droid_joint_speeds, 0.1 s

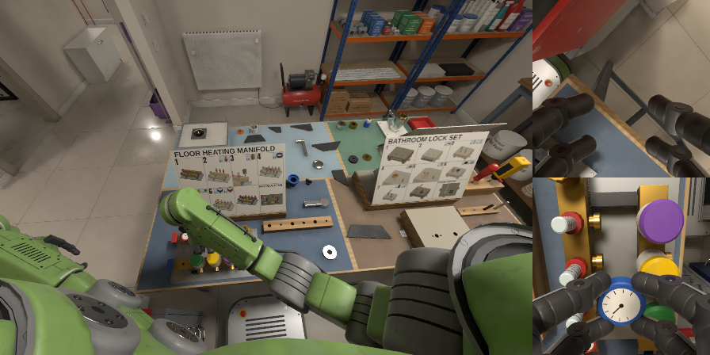R joints -55 -3 54 60 120 147 -4, 337 164 176, 0 -1 -100, -100 1 0, 14, tips 19 -15 145, 18 15 145, -18 15 145, -18 -14 145. L joints 59 -16 80 47 124 143 -71, 297 559 211, 0 0 -100, 72 69 0, 40, tips 18 28 147, 18 -28 146, -18 -28 146, -18 28 147. Torso joints 847. Base. Head -6 54. Camera 105 -4 844, 58 -6 -81, -10 -100 0

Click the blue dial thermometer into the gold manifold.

[-0.37, 0.76, -0.62, -0.29, 0.24, -0.31, 0.62, 1.00, 0.000, 0.000, 0.000, 0.000, 0.000, 0.000, 0.000, 0.000, 0.000, 0.000, 0.000, 0.000, 0.00, -0.01, 0.00, 0.00, 0.00, 0.00, 0.00, 0.68, 0.000, 0.000, 0.000, 0.000, 0.000, 0.000, 0.000, 0.000, 0.000, 0.000, 0.000, 0.000, 0.000, 0.000, 0.000, 0.00, 0.00, 0.00]
